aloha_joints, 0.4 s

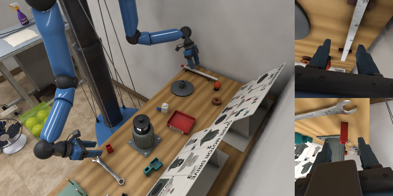R joints 52 9 75 41 -109 49, 390 -382 79, 25 69 -68, -97 17 -18, 58. L joints 42 -6 103 15 -78 -41, 409 430 82, 41 1 -91, -3 100 0, 54. Torso joints 785. Base. Camera 898 -498 855, -50 47 -72, 74 67 -8
[0.726, -0.107, 1.798, 0.269, -1.369, -0.712, 0.57, 0.902, 0.165, 1.311, 0.720, -1.897, 0.857, 0.62, 0.785, 0.000, 0.000, 0.000]

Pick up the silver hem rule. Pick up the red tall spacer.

[0.781, -0.077, 1.729, 0.329, -1.307, -0.788, 0.54, 0.928, 0.149, 1.260, 0.818, -1.883, 1.068, 0.59, 0.785, 0.000, 0.000, 0.000]
